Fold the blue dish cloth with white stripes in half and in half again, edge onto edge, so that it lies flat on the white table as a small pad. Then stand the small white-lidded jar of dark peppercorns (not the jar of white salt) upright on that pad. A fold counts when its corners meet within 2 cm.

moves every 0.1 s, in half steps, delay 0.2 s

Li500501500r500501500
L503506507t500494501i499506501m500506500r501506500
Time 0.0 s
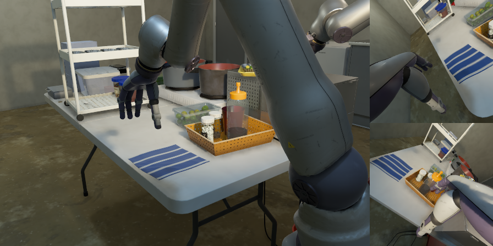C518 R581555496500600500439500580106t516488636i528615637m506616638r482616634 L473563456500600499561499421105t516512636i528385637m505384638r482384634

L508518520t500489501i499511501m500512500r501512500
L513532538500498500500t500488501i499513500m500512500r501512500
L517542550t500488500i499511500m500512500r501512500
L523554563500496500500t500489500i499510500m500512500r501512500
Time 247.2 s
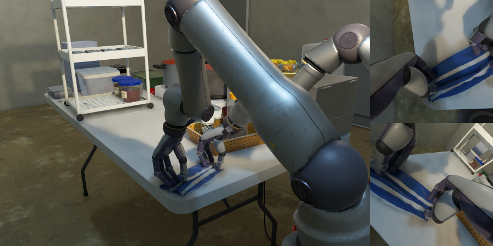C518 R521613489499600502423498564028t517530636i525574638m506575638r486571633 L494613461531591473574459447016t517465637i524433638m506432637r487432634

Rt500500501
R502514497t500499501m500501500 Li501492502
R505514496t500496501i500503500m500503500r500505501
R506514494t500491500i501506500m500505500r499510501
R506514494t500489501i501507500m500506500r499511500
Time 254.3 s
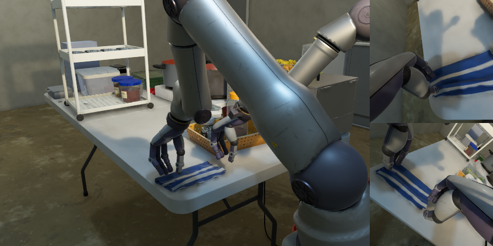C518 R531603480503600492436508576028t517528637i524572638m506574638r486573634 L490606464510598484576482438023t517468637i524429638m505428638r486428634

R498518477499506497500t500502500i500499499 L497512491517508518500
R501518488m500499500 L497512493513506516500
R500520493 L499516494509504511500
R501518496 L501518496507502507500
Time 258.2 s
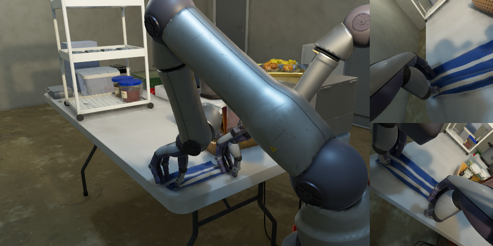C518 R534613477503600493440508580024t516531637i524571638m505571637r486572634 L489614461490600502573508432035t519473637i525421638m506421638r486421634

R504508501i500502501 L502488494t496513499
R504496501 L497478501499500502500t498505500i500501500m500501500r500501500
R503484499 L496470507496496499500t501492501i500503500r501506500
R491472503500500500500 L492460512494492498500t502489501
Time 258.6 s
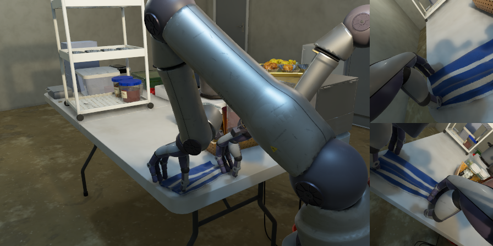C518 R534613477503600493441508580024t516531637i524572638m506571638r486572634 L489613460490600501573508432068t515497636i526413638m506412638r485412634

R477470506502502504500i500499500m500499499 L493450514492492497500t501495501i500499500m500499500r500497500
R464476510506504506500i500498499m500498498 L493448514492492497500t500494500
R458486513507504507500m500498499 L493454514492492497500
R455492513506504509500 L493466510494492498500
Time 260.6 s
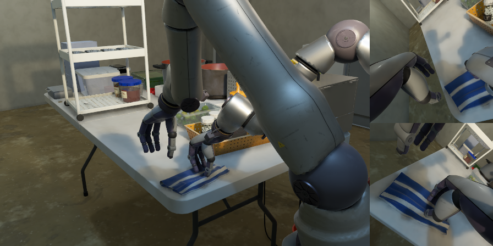C518 R512612475499600502435497576024t516531637i524571638m506572638r486572634 L483589463499600491564494423056t516485637i526413638m505412638r485412634

hold
R500506500 L500500500
Rt500500499
Rt500498499i500503500m500502499r500502500
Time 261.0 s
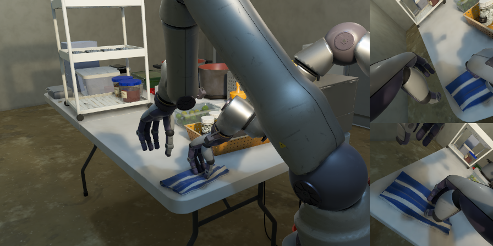C518 R512613476498600502435497576024t516531637i524571638m505572638r486572634 L482588463500600491561493421056t516485637i526413638m506412638r485412634

R501506498502500501500t500495500i500505501m500504500r500504500
R502506497503500502500t500494500i500504500m500505500
R503506495m500503500
Rt501494501r500501500
R504506498
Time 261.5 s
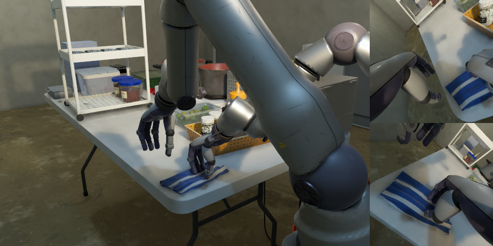C518 R512613475497600503435496576029t516530636i525575638m505575638r486576634 L482588463500600491561493421056t516485637i526413638m506412638r485412634

Rt501494501
hold
Rt500495501
R499506497t500500501r500496500 L500500500498502499500
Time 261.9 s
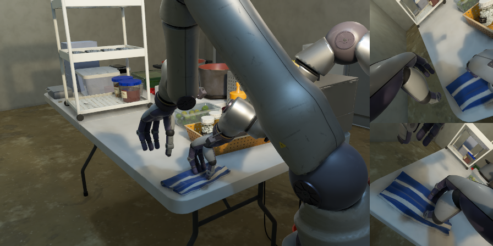C518 R513613475497600503435496576033t517527636i525576638m506577638r486577634 L482588463500600491561493421056t516485637i526413638m505412638r485412634

R499494497t500501500r500495500 L502500501496510499500
R501482498t500502500 L506502502494520498500
R507470504i500499500m500499500r500498500 L508502503491528496500
R515466513t500499500i500500501m500500501r500505500 L506502502491532496500
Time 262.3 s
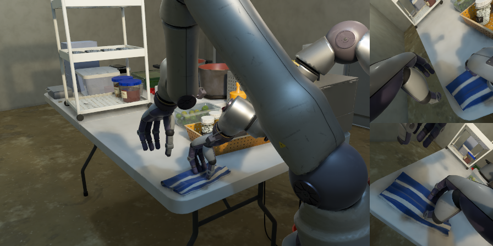C518 R513612475498600503435496576033t517527637i525576638m505577638r486573634 L483588463500599489556491418056t516485637i526413638m505412638r485412634

R529474524m500500501 L508502503491534496500
R537484532i500501500 L506502502488534497500
R533492527498500499500m500500499r500501500 L509500501489528498500
R524494518m500500499 L507500500494520498500
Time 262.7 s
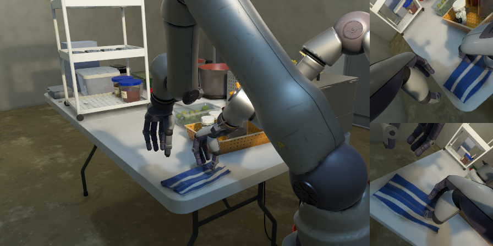C518 R517606479497600504435496576033t517527637i525576639m505576638r486576634 L484589463500598482535483408056t516485637i526413638m505412638r485412634

R519498515 L503502499494518498500
R519498515 L504502501494520498500
R517496514 L506502502491524499500
R515496513 L509502501489530498500
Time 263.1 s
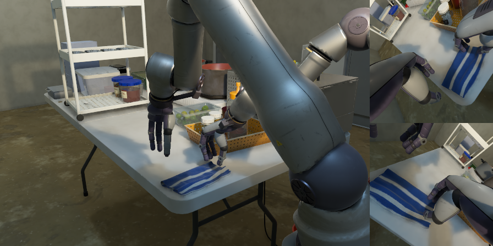C518 R523605483498600503435496576033t517527637i525576638m505576638r486577634 L485589463498597477519478404056t516485637i526413638m506412638r485412634

L510504499489536495500
R503500502 L512502501492536494500
L512502501498536496500
L508502498503536495500
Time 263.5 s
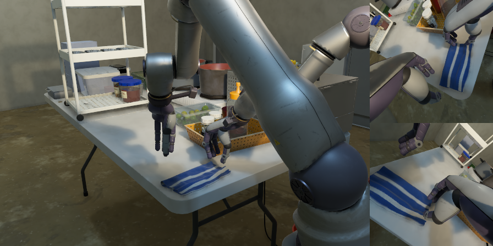C518 R525605485498600503435496576033t517527637i525576638m506576638r486577634 L487590463495596472495471404056t516485637i526413638m506412638r485412634

L507502497506534494500
L508500498507536493500
L508500498507536493500
L507502497509534494500
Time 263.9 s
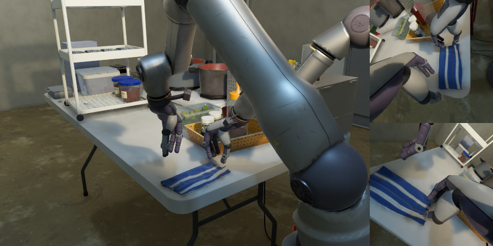C518 R525605485498600503435496576033t517527637i525576638m505576638r486577634 L489590463491597476469475408056t516485637i526413638m505412638r485412634

L507502497509536494500
L508502498507536493500
L507502500506534494500
L506502499508534496500
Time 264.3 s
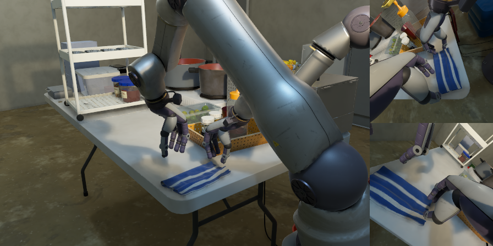C518 R525605485498600503435496576033t517527637i525576638m505576638r486577634 L491590463491598485444482419056t516485637i526413638m505412638r485412634

L504502498506528494500
L504502498503518495500
L503502499501510498500
hold
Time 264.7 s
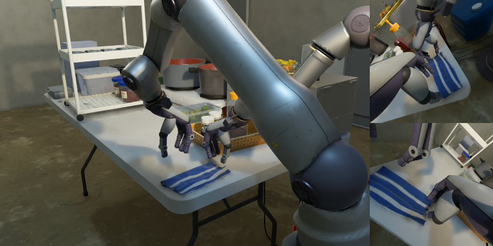C518 R525605485498600503435496576033t517527637i525576638m506576638r486577634 L492590463492599492427489433056t516485637i526413638m505412638r485412634

L500500500500500500500
hold
R500502500
R498514503
R496528507498498499500
R498532506
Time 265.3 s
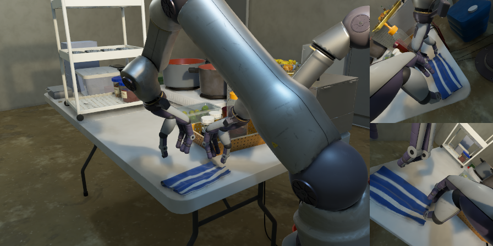C518 R525605485498600503435496576033t517527637i525576638m505576638r486577634 L492591463492599493425489435056t516485637i526413638m505412638r485412634

R499528504
R499526502
R498522499502498501500
R500512500
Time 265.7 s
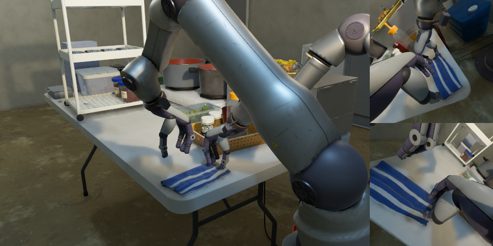C518 R525611486498600502434497575033t517527637i525576638m506576638r486577634 L492591463492599493425489435056t516485637i526413638m506412638r485412634

hold
hold
R501506498t499494500i500505500m500505500r500505500
R502506497t499493500
Rt499492501
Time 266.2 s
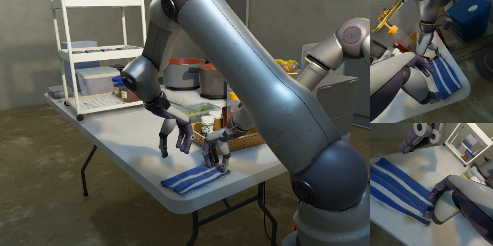C518 R525613486498600503433496575033t517527636i525576638m506576637r486577634 L492591463492599493425489435056t516485637i526413638m506412638r485412634

R504506498t500493501
Rt500494501
Rt500495501
hold
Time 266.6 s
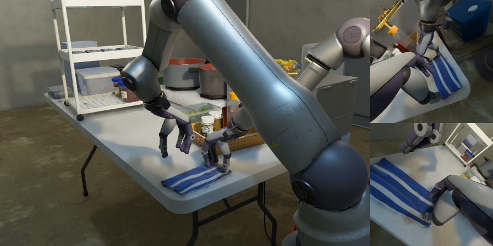C518 R525613486498600503434496575043t516522637i525581638m506581637r485582634 L492591463492599493425489435056t516485637i526413638m506412638r485412634

hold
R501492498
R502476497
R508462498500502500500t500499500
R521456497497502498500t500503499
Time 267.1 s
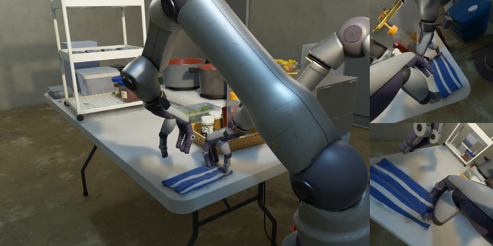C518 R525613486498600502433497575046t516519637i525581638m505581637r485582634 L492591463492599493425489435056t516485637i526413638m505412638r485412634

R543460493493502496500
R561462488492504494500
R575462488491504492500t500501500
R584460486491504492500
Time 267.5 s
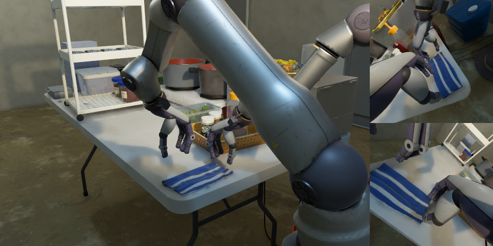C518 R531604485499600500435500576045t516520637i525581638m506581637r485582634 L492591463492599493425489435056t516485637i526413638m505412638r485412634

R588458484489506491500 L505504503
R588458484489506491500 L509510508501500498500
R587460486489506491500 L511514509
R583464488489504491500 L512514511501500498500
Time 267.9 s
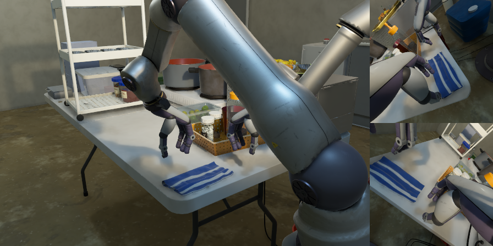C518 R548595482504600493438508578044t516521637i525581638m505581637r485582634 L493591463492599493425489435056t516485637i526413638m506412638r485412634

R568470488491504492500 L512512511502500497500
R557474490493504493500 L512512511
R542482492494502494500 L509512508503500499500
R528488495496502495500 L508508506
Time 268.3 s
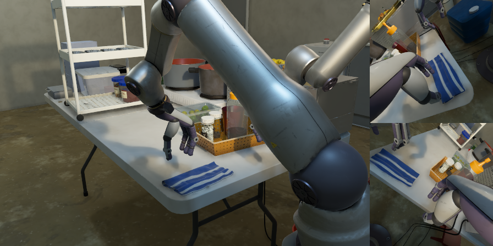C518 R565587479509599486441517579044t516521637i525581638m505581637r485582634 L496594466494600494425491435056t516485637i526413638m505412638r485412634

R514494497 L503504502
hold
hold
hold
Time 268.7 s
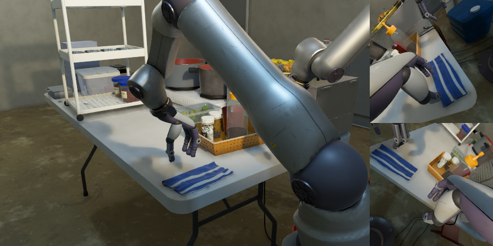C518 R572584477512598483443521579044t516521637i525581638m506581637r485582634 L497596467494600495425492435056t516485637i526413638m506412638r485412634

L505512503502500497500
L510526507503502495500
L513540509503502495500
L516546508504504493500
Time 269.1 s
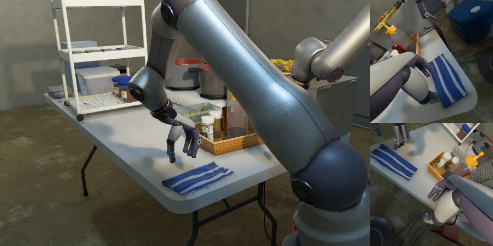C518 R572584477512598483443521579044t516521637i525581638m506581637r485582634 L498597467496600496424494435056t516485637i526413638m506412638r485412634

L516548508507504493500
L515544510507502493500
L513536509503502495500
L512526508
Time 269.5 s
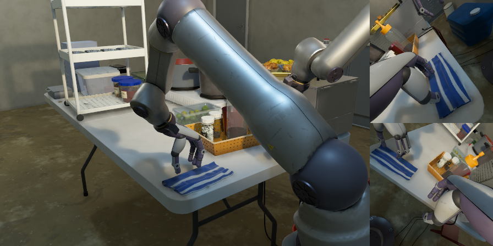C518 R572584477512598483443521579044t516521637i525581638m505581637r485582634 L502607469501600500423500437056t516485637i526413638m506412638r485412634

L512520508
L510520507
L509518508
L507516507
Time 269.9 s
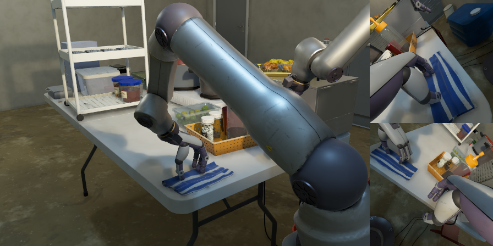C518 R572584477512598483443521579044t516521637i525581638m506581637r485582634 L504613471502600501422502437056t516485637i526413638m506412638r485412634

L505510503t500499500
L504510501501500498500t500497501
hold
Lt500495501
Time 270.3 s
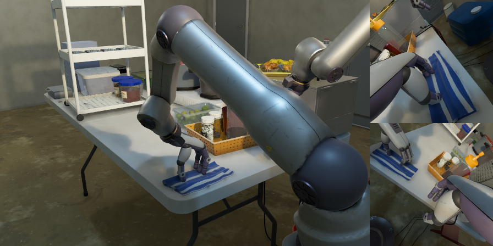C518 R572584477512598483443521579044t516521637i525581638m506581637r485582634 L505615473501600501422501437058t516488636i526413638m506413638r485412634

Lt500495500i500503500m500503500r500503500
L500514500i500505500m500505500r500505500
L500516500503502495500i500505500m500505500r500505500
L501518498i499505500m500505500r500506500
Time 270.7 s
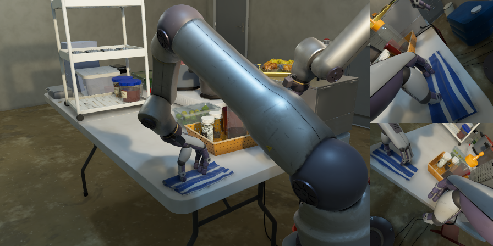C518 R572584477512598483443521579044t516521637i525581638m506581637r485582634 L505614473501600501422501437057t516488637i526414638m505414638r485413634

L501518498503500495500t500499500i499505500m500505500r501506500
Li499506500m500505500r501506500
L501518498503500492500i499506500m500505500r501506500
Li499506500m500505500r501506500
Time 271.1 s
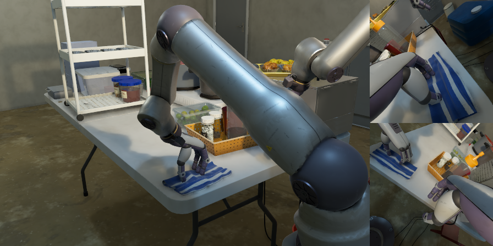C518 R572584477512598483443521579044t516521637i525581638m505581637r485582634 L505614473501600501422502437051t517488637i525421638m505421638r486421634

L499518497504502493500i499506500m500505500r501506500
L501518498504502493500i499506500m500505500r501506500
Li499506500m500505500r501506500
L499518497506500492500i499506500m500505500r501506500
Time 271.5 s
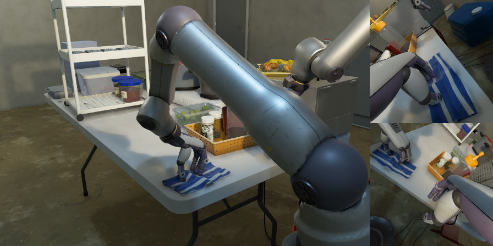C518 R572584477512598483443521579044t516521637i525581638m505581637r485582634 L505614473502600502422503437044t517489637i524428638m505427638r486428634

Li499506500m500505500r501506500
L499520497507502490500i499506500m500505500r501506500
L501520498507502490500i499506499m500505500r501506499
L501520498505500489500i499506499m500505500r501506499
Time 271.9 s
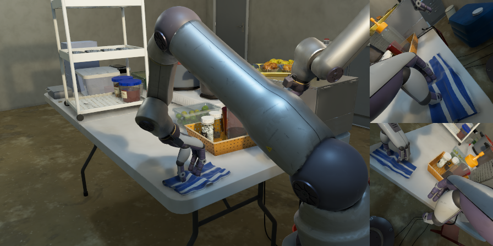C518 R572584477512598483443521579044t516521637i525581638m505581637r485582634 L505614473504600504422505437037t517489637i524436638m505434638r487436634

L501522498505500489500i499506500m500505500r501506500
L499522497507502490500m500505500
L502522497507502490500i500505499m500505500r500505500
Lm500505500
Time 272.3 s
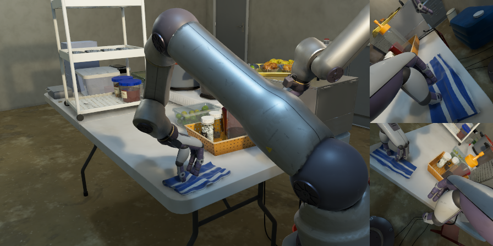C518 R572584477512598483443521579044t516521637i525581638m506581637r485582634 L505614473507600506423509437030t517488636i523443638m506440638r488444634

L501524498506500492500m500505500
Lt500487500i500502500m500501500
Lt500476498i499507498m500503498
Lt501467494i499513494m500506496
